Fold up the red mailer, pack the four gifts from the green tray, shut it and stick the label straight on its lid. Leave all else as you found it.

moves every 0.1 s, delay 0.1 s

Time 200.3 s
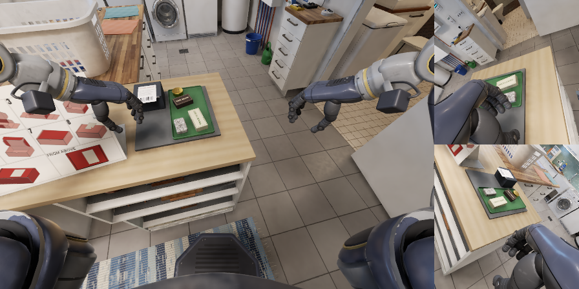C554 R553572323500600500426500567042t515519624i521576625m504575625r487575621l473578609e616573268 L438572323500600500426500433036t515479624i521428625m504427625r488426621l472425609e370558259 E500554

hold
hold
hold
L504503515500492500500t500503500i500496500m500497500r500497500l500497500
L507506531500484500500t500512500i500488500m500488500r500489500l500489500
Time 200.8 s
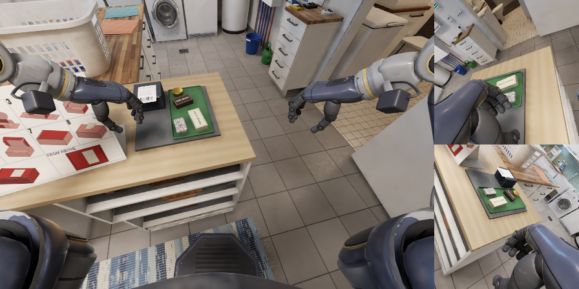C554 R553572323500600500426500567042t515519624i521576625m504575625r487575621l473578609e616574269 L440573328500600500431500427039t515480624i521426625m504426625r488425621l472423609e370557261 E500554

L509507537500481500500t500514500i500486500m500486500r500486500l501489500
L510507537501481500500l501493500e507480524
L510507537501481500500i500495500
L509506536501481500500l500499500
L509506536501481500500
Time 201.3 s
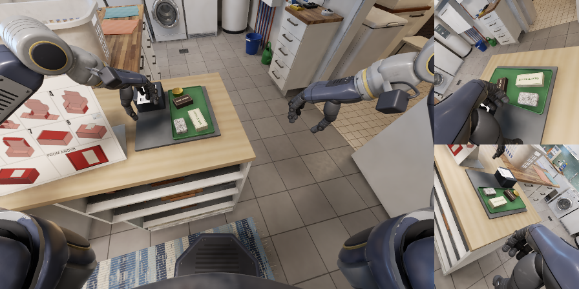C554 R553572323500600500426500567042t515519624i521576625m504575625r487575621l473578609e616574268 L444576346500600499457500410065t515493624i521413625m504413625r488412621l473413609e375549274 E500554

L509507537501480500500l500498500
L509507537501480500500e520485531
L509507537501481500500l500498500e522487531
L509506537501481501500e525490532
L509506536501481501500e528492532
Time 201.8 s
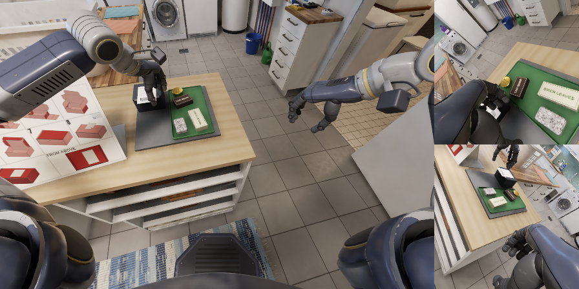C554 R553572323500600500426500567042t515519624i521576625m504575625r487575621l473578609e616573268 L450580368500600500495500400065t515494624i521413625m504413625r488412621l473411609e386543291 E500554

L509507536501481500500e530493530
L508507537501481500500e532495529
L508507537501481500500e536496529
L509507536501481500500
L509506536501481500500
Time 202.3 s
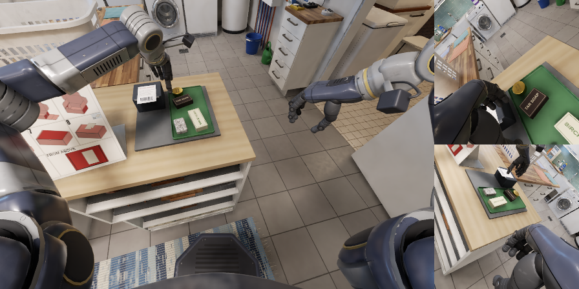C554 R553572323500600500426500567042t515519624i521576625m504575625r487575621l473578609e616573268 L455583389500600500530500405065t515494624i521413625m504413625r488412621l473411609e404540306 E500554

L509508536500481500500
L507515530500483501500
L505524523501487501500
L502537512501493500500e518517508
L500545503e506518504
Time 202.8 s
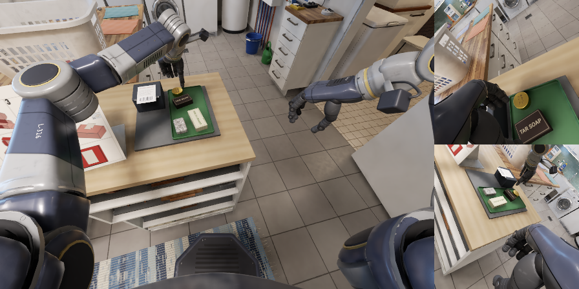C554 R553572322500600500426500567042t515519624i521576625m504575625r487575621l473578609e615573268 L458594401500600500551500414065t515494624i521413625m504413625r488412621l473411609e422546315 E500554

L498532499
L499512498
hold
hold
hold
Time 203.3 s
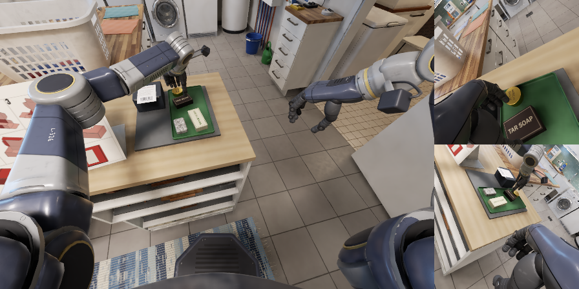C554 R553572323500600500426500567042t515519624i521576625m504575625r487575621l473578609e616573268 L458602401500600500551500414065t515494624i521413625m504413625r488412621l473411609e422549315 E500554

hold
hold
L499500498
hold
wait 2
L500516499
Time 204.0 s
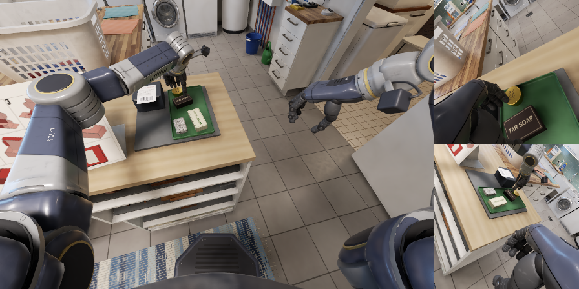C554 R553572323500600500426500567042t515519624i521576625m504575625r487575621l473578609e616573268 L458602401500600500551500414065t515494624i521413625m504413625r488412621l473411609e422549315 E500554

L501530499
L500531499
L499524499
L499518498
L500513498
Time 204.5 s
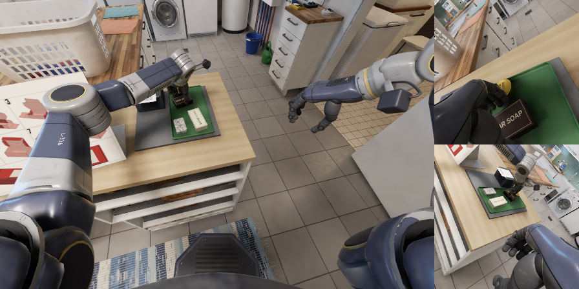C554 R553572322500600500426500567042t515519624i521576625m504575625r487575621l473578609e616573268 L458616401500600500551500414065t515494624i521413625m504413625r488412621l473411609e422556315 E500554

L500507499
L499503499
hold
hold
L499500499500501500500
Rt500495500i500504500m500505500r500505500l500504500 Lt500495500i500504500m500504500r500504500l500502500
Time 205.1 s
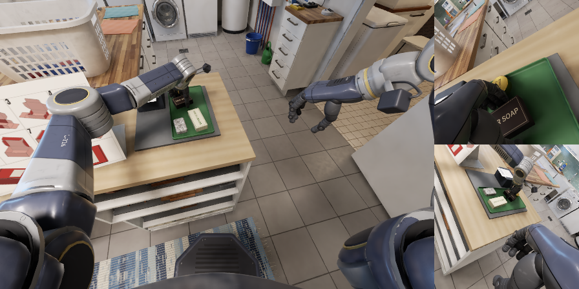C554 R553572323500600500426500567042t515519624i521576625m504575625r487575621l473578609e616573268 L458617401500600500551500414065t515494624i521413625m504413625r488412621l473411609e422557315 E500554

Rt500487500i500513500m500513500r500513500l500513499 Lt500494500i500505500m500505500r500505500l500503500
Rt500487500i500513500m500513500r500513500 Lm500505500r500505500l500502500
Rl500508499 Lt500495500i500505500m500505500r500505500l499499499
Rt500496500 Lt500496500i500505500m500505500r500505500l499497498
Lt500496500i500505500m500505500r500505500l499497498
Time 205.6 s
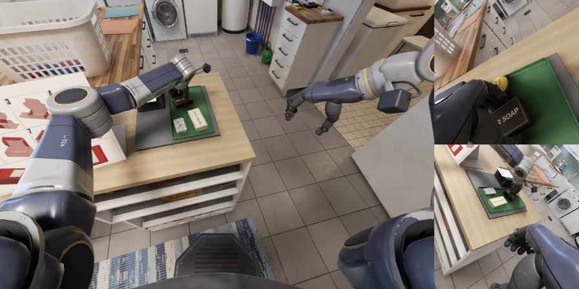C554 R553572323500600500426500567069t515505624i521589625m504589625r487589621l473592608e616573268 L458617401500600500550500414051t515486624i521420626m504420625r488420621l474418611e422557315 E500554

Lt500496500i500505500m500505500r500505500l499492498
Li500501500m500501500r500505500
Lt501489499i500504499m500501499
Lt501482498i500507499m500503499r500501500
L500499499t501482497i500508499r500502500
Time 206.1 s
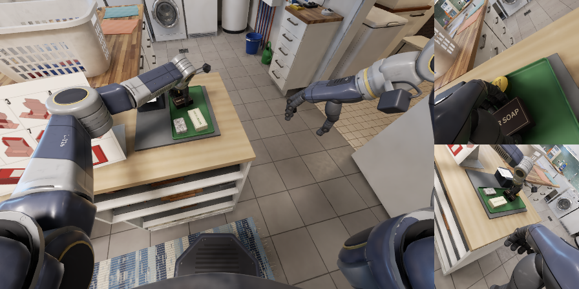C554 R553572323500600500426500567069t515505624i521589625m504589625r487589621l473591608e616573268 L458617401500600500550500414048t516485624i521422625m504422625r488423622l472410609e422557315 E500554

L500492499t500482497i500509499m500506499e502493501
L499481499i500510499e502487502
Re500498500 L499466498e500481500
L499454498e500478500
L499452496500501500500e499476498
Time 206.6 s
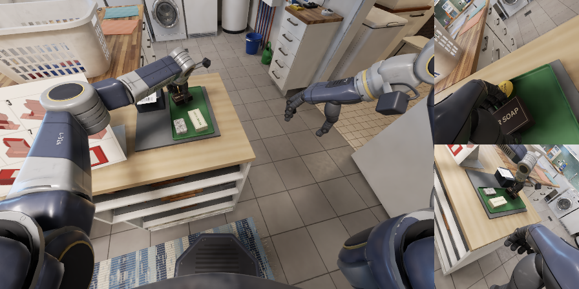C554 R553573322500600500426500567069t515505624i521589625m504589625r487589621l473591608e616574267 L458604401500600500550500414047t516484624i521422626m504422625r488422622l472410609e422551315 E500554

R496501500500499500500 L498457491500503500500
R478503507501493500500 L495471480500509500500
R459505515502486499500 L491484470500515500500
R449507519503483499500 L489492464500518500500
R447507519503483500500e477493540 L489493463500518500500e460495478
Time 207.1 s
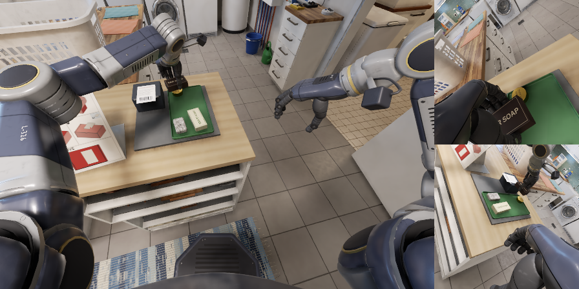C554 R542573327500600502417499556069t515505624i521589625m504589625r487589621l473591608e610572280 L456588392499600501536501407047t516484624i521422626m504422625r488422622l472410609e406543309 E500554

R449507518503483500500e474492538 L491492463499518500500e465495477
R450507518503483500500e470493537 L493491463499518499500e468498475
R451507518503483500500e467494536 L493492463499518499500t498483497r500503499e470501474
R451507519503484500500e465493534 L492492464500518500500e471501473
R450507519503484500500e462493531 L491492464500518500500
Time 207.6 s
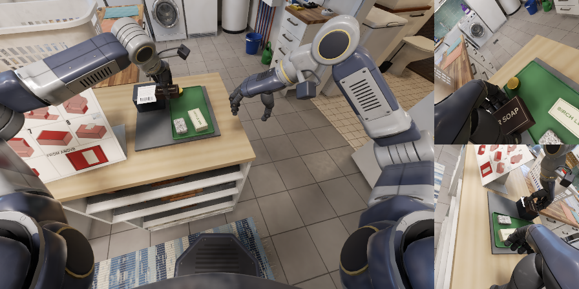C554 R515577338500600506404498527069t515505624i521589625m504589625r487589621l473591608e594568300 L451584372500600500503500400047t515484624i521422626m504422625r488423622l472410609e389542294 E500554

R450507519504483500500e458493529 L491492463499518500500
R450507518504483500500e456493526 L492492463499518499500
R451507518503483500500e454491523 L493492464499518499500
R451506518503483500500e451490520 L493492464500518500500
R451507519503483500500e449488516 L492492464500518500500
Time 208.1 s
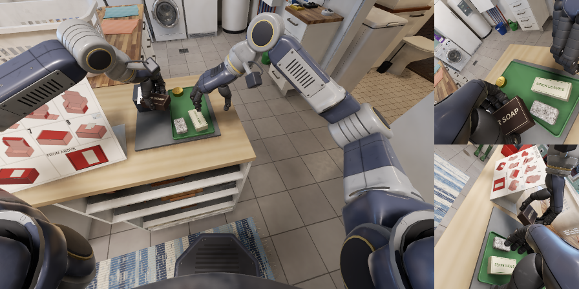C554 R487581350498599511400499495069t515505624i521589625m504589625r487589621l473591608e570564314 L447580353500600500470500405047t514484624i521422626m504422625r488422621l472410609e377545278 E500554

R451507519503483501500 L492491464499518500500
R453507518503484501500 L493491464499518500500
R460514516503486500500 L493492464499518500500
R469523512503489500500 L493492463499518500500
R484537506502494500500 L493491463499518500500e494512479
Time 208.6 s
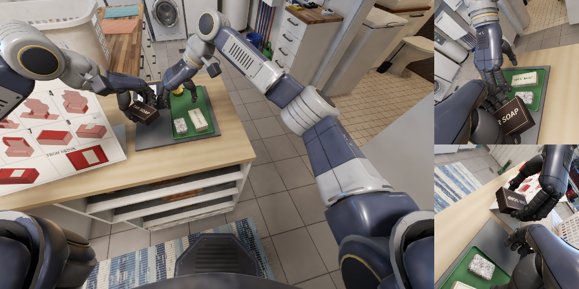C554 R461588360495599514406500465069t515505624i521589625m504589625r487589621l473591608e542560317 L442574332500600501437500422047t514484624i521422626m504422625r488422621l472410609e371553264 E500554

R497545502 L494492466499517500500t501482497e495511481
R503532500 L498495479499511500500e498506491
R502511499500500501500 Le499500498
L501500499
hold
